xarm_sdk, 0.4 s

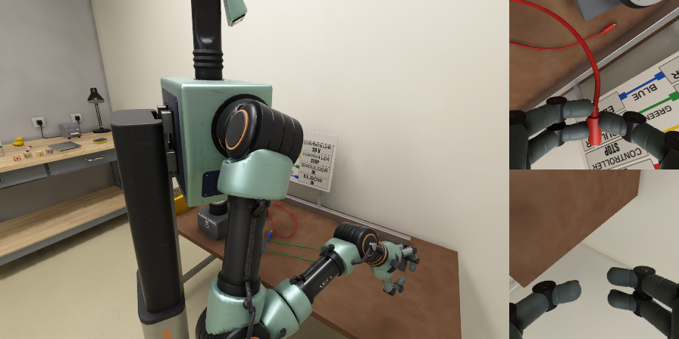R 474 -313 233, 78 -14 -61, 63 23 74, 23, tips 0 -20 129, 12 19 131, -12 20 131. L 438 341 251, 69 20 -69, 10 93 37, 5, tips 0 12 128, 12 -9 130, -12 -10 130. Base. Camera -102 -578 717, 40 83 -38, 90 -43 2
right.set_servo_cartesian([474.1, -313.5, 232.8, 129.4, 15.6, 92.4])
right.set_gripper_position(152)
right.move_thumb(0.0, -20.2, 129.4)
right.move_index(11.5, 19.4, 130.9)
right.move_middle(-11.5, 19.5, 130.9)
left.set_servo_cartesian([438.2, 340.6, 250.6, 152.2, 38.4, 155.5])
left.set_gripper_position(31)
left.move_thumb(0.0, 11.9, 128.2)
left.move_index(11.5, -9.1, 129.6)
left.move_middle(-11.5, -10.4, 129.8)
base.move(0.0, 0.0, 0.0)

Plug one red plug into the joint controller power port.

right.set_servo_cartesian([470.1, -311.2, 235.4, 129.1, 15.8, 92.3])
right.set_gripper_position(155)
right.move_index(11.5, 19.3, 131.0)
right.move_middle(-11.5, 20.0, 131.1)
left.set_servo_cartesian([434.2, 342.5, 251.5, 152.3, 38.6, 155.6])
left.set_gripper_position(0)
left.move_thumb(0.0, -3.2, 117.8)
left.move_index(11.5, 3.5, 122.1)
left.move_middle(-11.5, 3.0, 122.2)
base.move(-60.3, 46.1, 2.8)
